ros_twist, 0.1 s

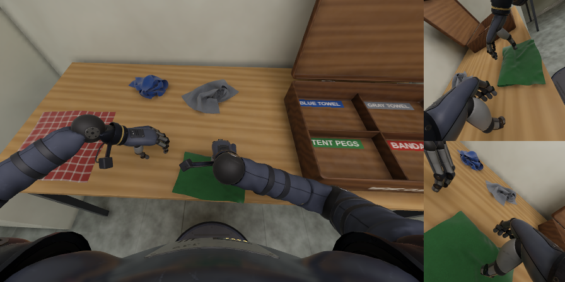R 385 -19 62, 3 1 -100, 100 1 3, 80, tips 15 -1 124, 21 94 126, 4 94 125, -13 95 122, -27 94 107. L 410 201 76, 2 -6 -100, -38 92 -6, 51, tips 15 -14 124, 21 -80 125, 4 -80 125, -12 -80 122, -28 -82 109. Base. Head 0 58. Camera 119 0 621, 53 0 -85, 0 -100 0

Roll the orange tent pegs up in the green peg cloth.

right_twist: {linear: {x: 0.036, y: 0.031, z: -0.020}, angular: {x: -0.03, y: 0.15, z: -0.44}}
right_gripper: {position: 0.080}
right_thumb: {thumb_x: 0.000, thumb_y: 0.000, thumb_z: 0.000}
right_index: {index_x: 0.000, index_y: 0.000, index_z: 0.000}
right_middle: {middle_x: 0.000, middle_y: 0.000, middle_z: 0.000}
right_ring: {ring_x: 0.000, ring_y: 0.000, ring_z: 0.000}
right_little: {little_x: 0.000, little_y: 0.000, little_z: 0.000}
left_twist: {linear: {x: 0.045, y: 0.051, z: -0.008}, angular: {x: 0.17, y: 0.08, z: 0.00}}
left_gripper: {position: 0.050}
left_thumb: {thumb_x: 0.000, thumb_y: 0.000, thumb_z: 0.000}
left_index: {index_x: 0.000, index_y: 0.000, index_z: 0.000}
left_middle: {middle_x: 0.000, middle_y: 0.000, middle_z: 0.000}
left_ring: {ring_x: 0.000, ring_y: 0.000, ring_z: 0.000}
left_little: {little_x: 0.000, little_y: 0.000, little_z: 0.000}
cmd_vel: {linear: {x: 0.000, y: 0.000}, angular: {z: 0.00}}
head: {pan: 0.00, tilt: 0.00}
